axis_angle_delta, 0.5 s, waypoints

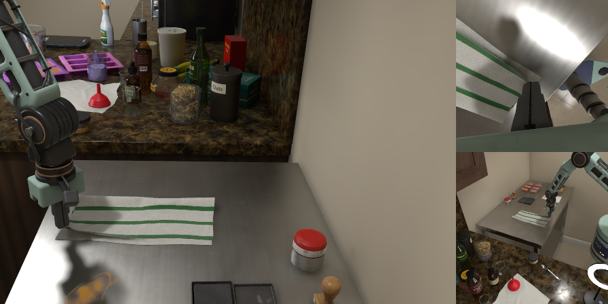R 327 -453 14, 0 0 -100, -100 5 0, 0. Camera -46 -1138 576, 70 55 -45, 64 -77 6

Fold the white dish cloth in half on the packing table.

position: -0.1 0.1 -1.1; rotation: 0.73 0.63 -0.26 0.2; gripper: 0.0
